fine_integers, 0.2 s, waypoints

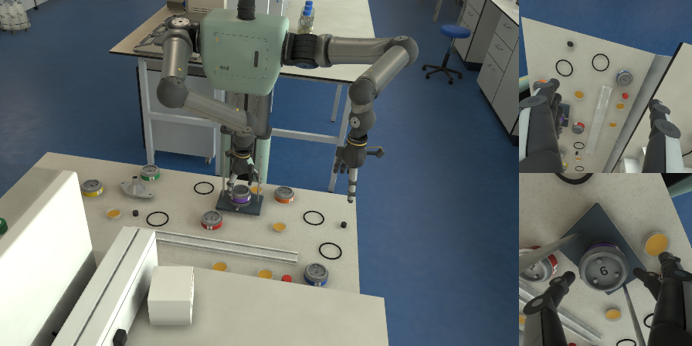R 275 57 90, 0 1 -100, -83 55 1, 87, tips 0 -56 145, 23 82 143, 0 49 147, -23 82 143. L 483 432 333, 0 -1 -100, 98 18 0, 126, tips 0 76 145, 23 -74 147, 0 -74 147, -23 -74 147. Base. Camera 1661 288 1162, -81 -9 -58, -16 98 7
27488,5744,8955,-14825,27697,147,8704,0,-5573,14523,2303,8226,14333,0,4901,14650,-2303,8239,14252,48308,43166,33331,20100,24093,-144,12610,0,7574,14486,2303,-7409,14653,0,-7409,14653,-2303,-7409,14653,0,0,0

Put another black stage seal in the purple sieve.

27528,5764,13588,-14832,27723,174,9602,0,-5934,14527,2303,9526,13533,0,5501,14650,-2303,9639,13452,48313,43146,33335,20095,24090,-151,12610,0,7574,14486,2303,-7409,14653,0,-7409,14652,-2303,-7409,14652,-4,12,5
